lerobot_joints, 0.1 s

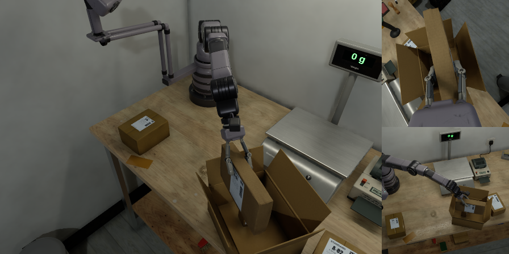R joints 44 66 30 14 49 156, 556 -484 296, 53 -26 -80, -44 -90 0, 37. Camera 823 -893 851, -55 51 -66, 70 72 -3
{"j1.pos": 43.9, "j2.pos": 66.3, "j3.pos": 30.2, "j4.pos": 13.8, "j5.pos": 49.2, "j6.pos": 156.5, "grip.pos": 41}

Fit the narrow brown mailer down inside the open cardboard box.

{"j1.pos": 43.6, "j2.pos": 72.2, "j3.pos": 25.0, "j4.pos": 13.0, "j5.pos": 49.8, "j6.pos": 157.1, "grip.pos": 30}
